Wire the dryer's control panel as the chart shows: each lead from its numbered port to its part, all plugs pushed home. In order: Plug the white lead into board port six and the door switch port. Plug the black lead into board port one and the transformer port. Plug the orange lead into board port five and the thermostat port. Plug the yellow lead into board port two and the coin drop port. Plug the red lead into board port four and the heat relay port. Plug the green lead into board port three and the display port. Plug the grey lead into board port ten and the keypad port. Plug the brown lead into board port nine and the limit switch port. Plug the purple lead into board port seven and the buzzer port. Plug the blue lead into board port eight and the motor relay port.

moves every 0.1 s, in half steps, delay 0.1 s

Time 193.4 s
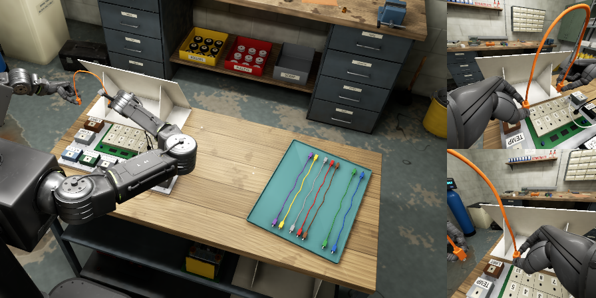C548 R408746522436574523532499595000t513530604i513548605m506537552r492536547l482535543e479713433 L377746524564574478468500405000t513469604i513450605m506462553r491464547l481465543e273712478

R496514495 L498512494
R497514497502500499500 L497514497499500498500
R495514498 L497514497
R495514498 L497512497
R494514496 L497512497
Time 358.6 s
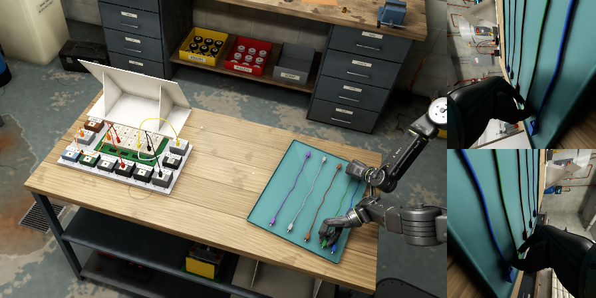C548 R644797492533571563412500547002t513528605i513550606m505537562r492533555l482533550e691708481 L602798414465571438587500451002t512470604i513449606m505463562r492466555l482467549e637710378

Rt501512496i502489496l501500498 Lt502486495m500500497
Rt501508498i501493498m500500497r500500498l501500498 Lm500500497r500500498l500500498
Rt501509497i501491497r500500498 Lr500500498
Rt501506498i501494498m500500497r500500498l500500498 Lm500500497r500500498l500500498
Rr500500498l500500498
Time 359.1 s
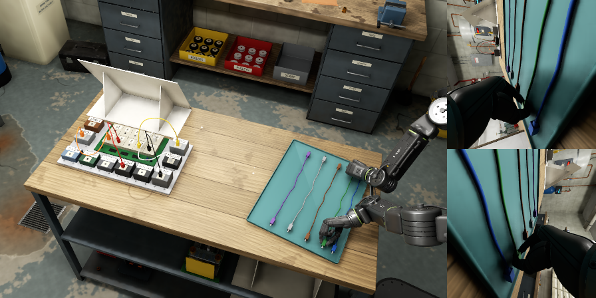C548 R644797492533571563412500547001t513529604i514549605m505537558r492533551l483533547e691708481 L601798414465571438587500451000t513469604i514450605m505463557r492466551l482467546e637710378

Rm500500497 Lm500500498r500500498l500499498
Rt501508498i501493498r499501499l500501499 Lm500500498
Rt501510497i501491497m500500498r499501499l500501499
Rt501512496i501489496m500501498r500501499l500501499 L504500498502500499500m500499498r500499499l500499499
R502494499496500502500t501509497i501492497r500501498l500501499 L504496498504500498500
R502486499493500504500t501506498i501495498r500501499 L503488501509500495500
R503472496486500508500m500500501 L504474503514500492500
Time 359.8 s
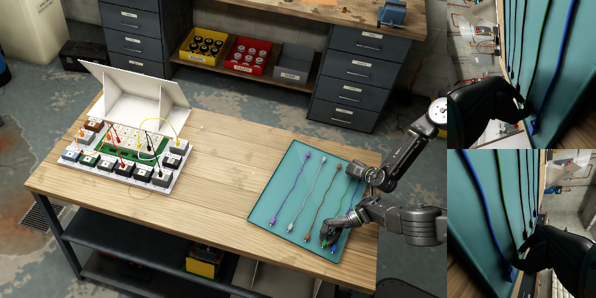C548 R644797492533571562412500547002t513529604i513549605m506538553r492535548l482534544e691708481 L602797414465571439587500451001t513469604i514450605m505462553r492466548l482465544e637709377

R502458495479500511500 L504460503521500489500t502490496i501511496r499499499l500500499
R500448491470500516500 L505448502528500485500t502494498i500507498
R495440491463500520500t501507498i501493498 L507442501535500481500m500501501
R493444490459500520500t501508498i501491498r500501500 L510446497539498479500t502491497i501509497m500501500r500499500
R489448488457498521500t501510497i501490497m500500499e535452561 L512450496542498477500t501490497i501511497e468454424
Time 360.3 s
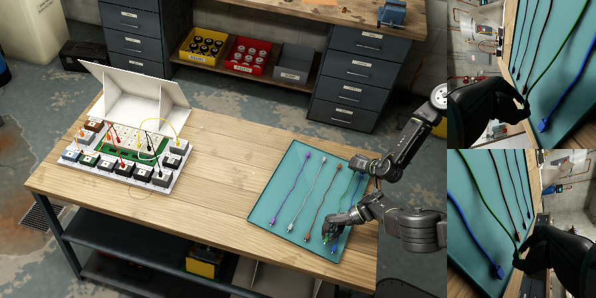C548 R643790491527582551412500547002t513529604i513549605m506538554r492535548l482535544e694700492 L602791415471582450587501451002t513470604i513449605m505462553r491465547l482465543e630703369

R486456487457498521500t502511497i502488496r500501499l500500499e537458555 L513454495542498477500t501488496i502512496
R484458488455498522500t502513496i502487495e540464549 L514458497542498477500t501487495i502513495
R486460487455498522500t502514495i503486494m500500499e543472547 L513462495541498476500t501486495i502514494
R488462486455496522500 L513462495542498477500r500500499
R488464486455496522500 L514464492542498477500
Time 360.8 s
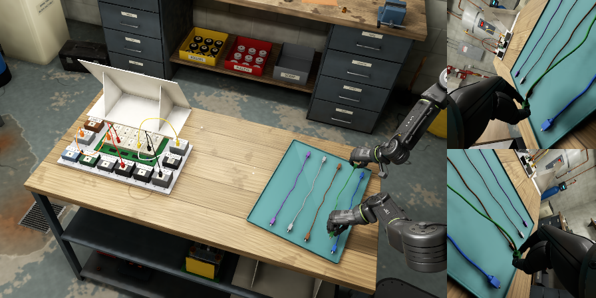C548 R640782487514596524411501546001t513529604i513549605m506538553r492536547l482535543e702692503 L605782415485596475588501452000t514469604i513450605m505463553r491464547l482465543e625695353

R486464487455496522500 L515466494542500477500
R484464488455496522500 L514468492542500477500
R484464488454496520500 L514466492542498477500
R482460487454494520500 L516464491542498477500e512486430
R481452485456492519500 L516456491542498477500
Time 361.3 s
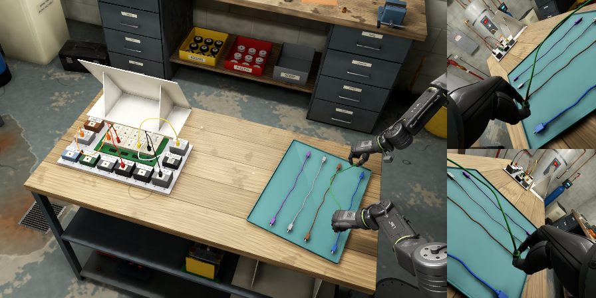C548 R636775484499600494410502543001t513530604i515549605m506538553r492536547l482535543e712689510 L608776415501600503588501453000t513469604i513450605m505463553r492464547l482465542e626692338

R478442480456490519500e523474517 L518446495543496479500
R476430477458488518500e513464516 L520436496543496479500
R473418471460484515500e499448510 L527424495541494480500
R470410466464480513500e481430503 L529414496538494482500
R469404464469476510500 L532404496533492485500
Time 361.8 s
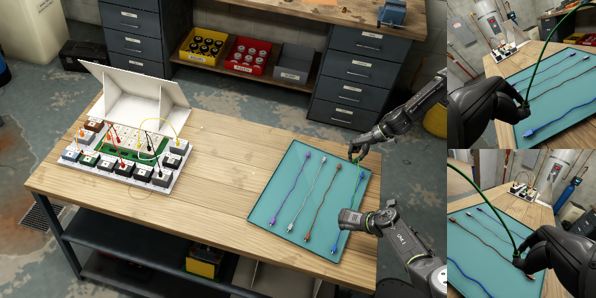C548 R631763479489593465407503536001t513530604i515549605m506538553r492536547l482535543e716684514 L612765415515594532590501456000t513469604i513450605m505463553r492464547l482465542e629689323

R469406464474476507500t503513495 L531402499526492489500
R470412469480478506500 L530410500520492491500
R472420477485482506500e419360437 L526420502516494491500
R472420481487484505500e437388443 L526424502514494492500
R472416477487482505500e458416452 L528416501514494492500t500488496i502512496
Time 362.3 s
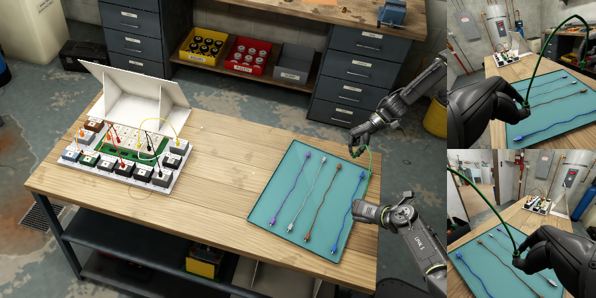C548 R625746471491585447402502520001t513529604i515548605m506538553r492536547l482535543e706662510 L618747415519585549592501461000t513469604i513450605m505463553r492464547l482465542e633684314

R474412469485476501500t503512496i500488495e470438462 L530406502517492493500t500492498i501508498m500499500
R475410466485474501500t503507498i499493498e474450464 L533400503517492493500t500491497
R475410466485476501500t502505499i499495499m500500501e478460468 L530404502517492493500t501490496i502511496
R478420471485480501500r500500501l500500501e483472473 L528416501515494494500t501488496i502513496
R481434476488484502500i501494498e488482482 L522432499513494495500t501487495i502514495e508478485
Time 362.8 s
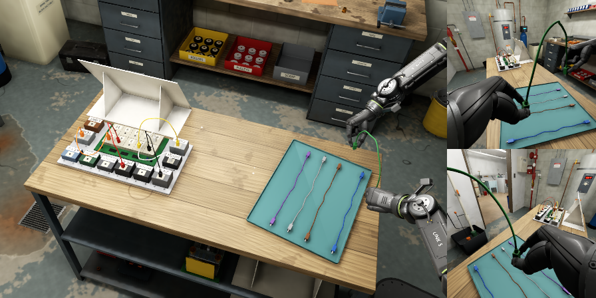C548 R619728466497579438400501505002t515529604i513549606m506538553r492536547l482535543e700648502 L623729416521578559594501466001t513469604i513449606m505462553r492464547l482465542e635679308

R486450483489488501500m500500501e492492489 L519452501509496495500t501486495i502514495
R493466490494492501500e494500497 L512470501
R497482495e496504497 Lt501490497i502511497
R499492498498498501500t499506498m500500501r500499501e497504499 L505492502502500499500t501495498i501506498
R502496499 Lm500501501r500500501l500500501
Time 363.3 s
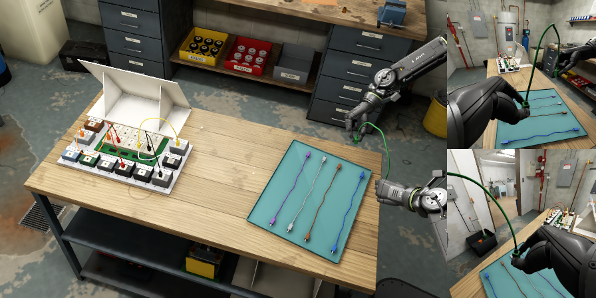C548 R615719462502575434400500497002t515529604i513549605m506538554r492536548l481535544e699646500 L625719416521574564595500469001t513469604i513450606m505462553r492464547l482465542e637675306

hold
Lm500501501r500500501
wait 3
R504500503
L504498503
hold
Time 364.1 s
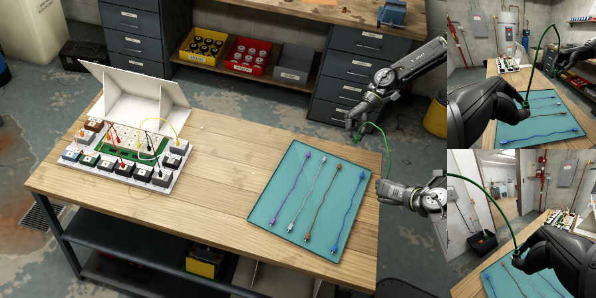C548 R615719462502574433400500497002t514529604i513549605m506538555r492535549l481535544e699646500 L626719416521574564595500469001t513470604i513450605m505463554r492464548l481465543e637675306

hold
hold
hold
Rt499505499 B500501499
B499506496
B497514492
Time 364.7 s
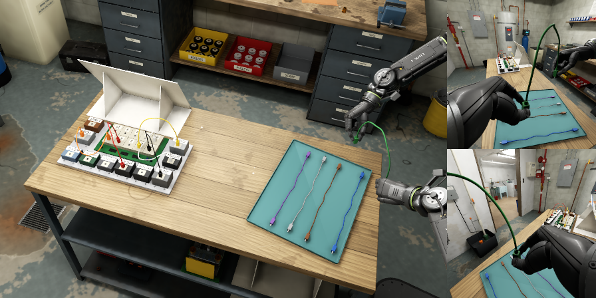C548 R615719462502574433400500497002t514529604i513549605m506538555r492535549l481535544e699646500 L626719416521574564595500469001t513470604i513450605m505463554r492464548l481465543e636675306

L502500495 B495522487
B494529482
B492536477
B491543473
B490549470
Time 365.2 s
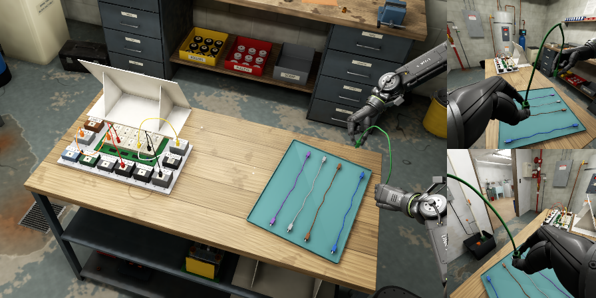C548 R616719457498574433400500503002t513528604i513549605m506538555r492535549l481535544e702646489 L624719410525574563593500464001t513470604i513450605m505463554r492464548l481465543e628675299

B490553467
B489557465
B488560463
B488562462
B488562461
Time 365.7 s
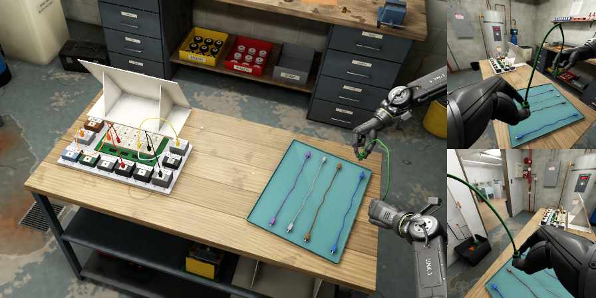C548 R616719443490574434401500515002t513528604i513549605m506538555r492535549l481535544e705646464 L617719396533574559588500452001t513470604i513450605m505463554r492464548l481465543e607675286

B488562462
B489561463
B489558464
B489554466
B490549469
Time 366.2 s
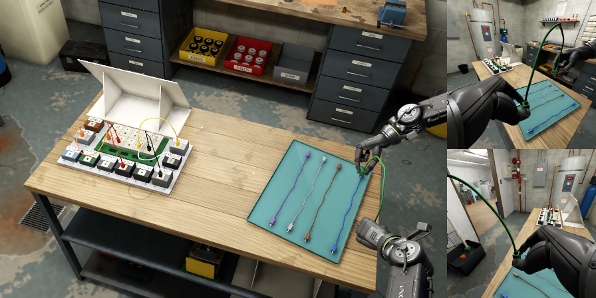C548 R613719428481575436404500529002t513528604i513549605m506538555r492535549l481535544e704646436 L608719381541574554580500440001t513470604i513450605m505463554r492464548l481465543e582675274

B492544473
B493538477
B493531481
B495523485
R507498500 B497515490
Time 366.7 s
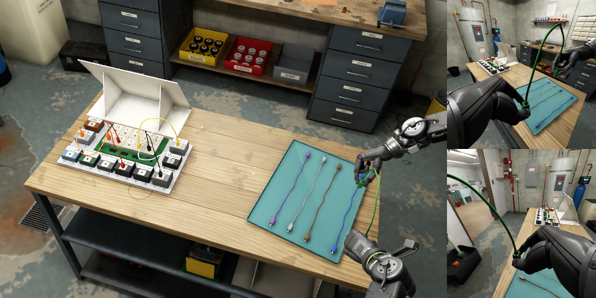C548 R609719418474575439408500539002t513528604i513549605m506538555r492535549l481535544e702646418 L600719372546574549574500432001t513470604i513450605m505463554r492464548l481465543e564675268

B498508495
B499504497
B501507492
B503514485
B504521477
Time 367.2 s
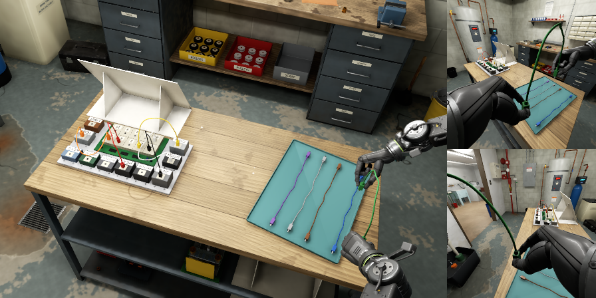C548 R610719417472574439409500541002t513528604i513549605m506538555r492535549l481535544e701646413 L599719371547574548572500430001t513470604i513450605m505463554r492464548l481465543e559675267

B505528470
B506534463
B507540457
B508545451
Rt500506498 B509549446
